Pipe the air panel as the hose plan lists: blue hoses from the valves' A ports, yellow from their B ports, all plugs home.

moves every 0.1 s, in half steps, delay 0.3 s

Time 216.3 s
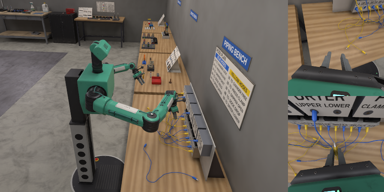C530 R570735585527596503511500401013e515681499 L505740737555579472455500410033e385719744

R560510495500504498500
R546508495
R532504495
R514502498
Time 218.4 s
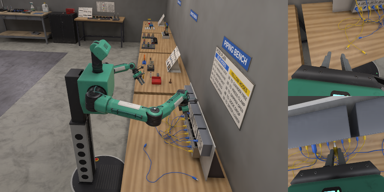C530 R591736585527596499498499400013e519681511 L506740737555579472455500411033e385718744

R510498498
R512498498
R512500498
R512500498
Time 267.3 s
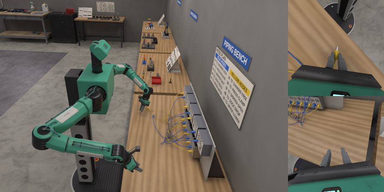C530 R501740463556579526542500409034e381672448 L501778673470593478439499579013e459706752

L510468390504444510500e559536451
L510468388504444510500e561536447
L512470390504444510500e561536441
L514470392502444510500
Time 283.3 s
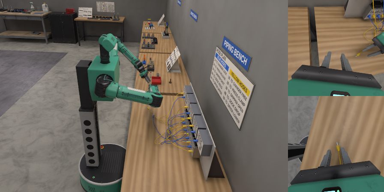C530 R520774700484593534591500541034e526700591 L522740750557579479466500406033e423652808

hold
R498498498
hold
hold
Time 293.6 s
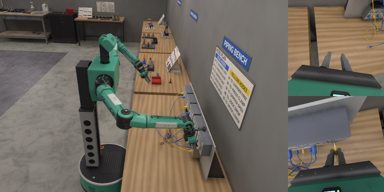C530 R590737502537593499497500400013e477677498 L522740749558579479466500406033e423652808

R514498500
R512498500
R514498500
R516498500
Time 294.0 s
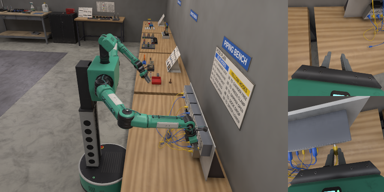C530 R592737502537593499497500400013e479678499 L522740749558579479466500406033e423652808

R518498500
R516498500
R500500500500500498500
hold
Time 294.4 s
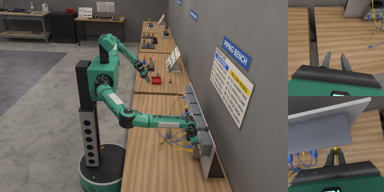C530 R594737502536593499497500400013e481678500 L522740750558579479466500406033e424652808

hold
hold
hold
hold
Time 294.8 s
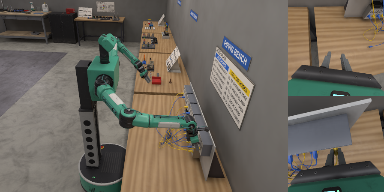C530 R594737502536593499497500400013e481678500 L522740750558579479466500406033e424652808

R498498500500500500500
hold
hold
hold
R498498500500500500520
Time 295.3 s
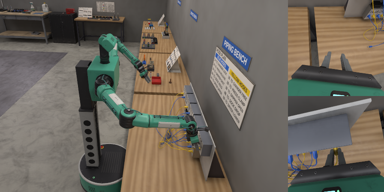C530 R594737502536593499497500400013e481678500 L522740750557579479466500406033e423652808

hold
hold
hold
R494496500500500498500
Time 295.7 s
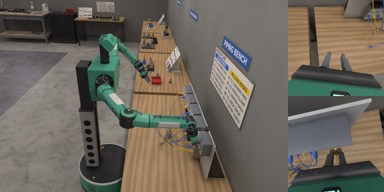C530 R594737502536593499497500400033e481678500 L522740750558579479466500406033e423652808

R484488502500500496500
R468478505
R448466505500498498500
R434466517500494500500
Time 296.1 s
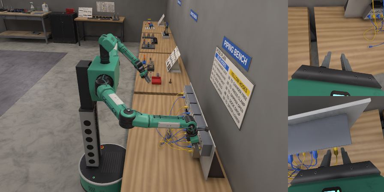C530 R592735502537593499497500400033e479678499 L522740749557579479466500406033e423652808

R435480553500486500500
R444498591500476500500
R456514615500470502500e486502494
R464520623500466502500
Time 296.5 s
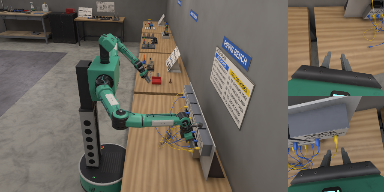C530 R580730507538593501502500400033e468676493 L522740749558579479466500406033e423652808

R464522627500466500500
R462520625502466500500e516500506
R462520627502464500500
R462518627502464500500
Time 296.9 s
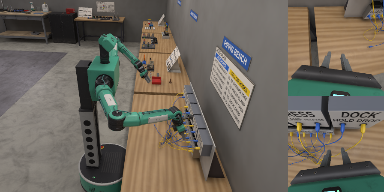C530 R571735535536593510528499404033e466677492 L522740750557579479466500406033e423652808

R462520629500466502500
R464516625500466502500
R464514625502466500500e546508523
R462516625502466500500e552504527
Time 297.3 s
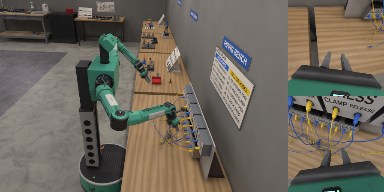C530 R564739559533593518549499413033e471678494 L522740750558579479466500406033e423652808

R460516625500466500500
R460518623500466500500
R462522623502466500500
R462526621502466500500
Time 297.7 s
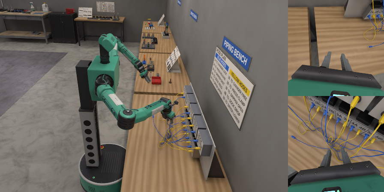C530 R556742585527593525569499427033e482680500 L522740750557579479466500406033e423652808

R462526621500466500500e573518563
R462526621500466500500e573516569
R462524621500466500500e571520575
R460526619500466500500e567524579
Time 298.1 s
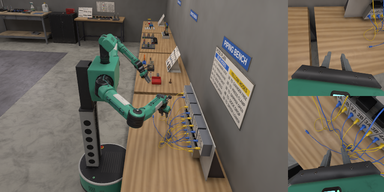C530 R548748611520593531585500447033e496684511 L522740750557579479466500406033e423652808

R462524617502466500500e563524585
R462526617502468500500e560526591
R462532613500468500500e554530595
R466542603500470500500e544532591
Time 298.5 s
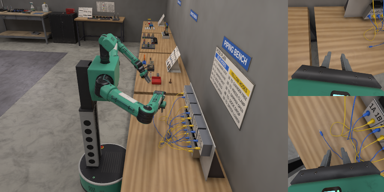C530 R540754637511593535595500470033e510689528 L522740750558579479466500406033e423652808

R471558583502476500500
R479566558502484498500
R485564538500488500500
R490554526500492500500
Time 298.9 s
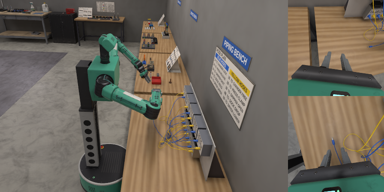C530 R533763659503593537600500490033e519695547 L522740750557579479466500406033e423652808

R492542518
R494530508502498498500
hold
R498504498
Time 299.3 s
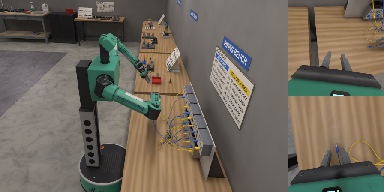C530 R531775666501593537600500497033e520703555 L522740750557579479466500406033e423652808

R498498498500500500500
hold
R498500498
R500512496
R500524492
